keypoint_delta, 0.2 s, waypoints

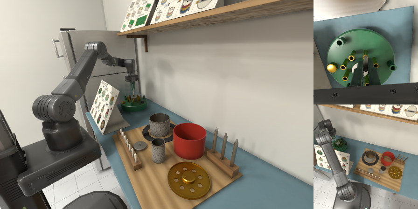R -231 360 1256, 0 100 0, 86 0 51, 9. Base. Camera 520, -2 39 92, 100 4 0

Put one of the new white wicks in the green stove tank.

R500520500503500503496499498 B500500500
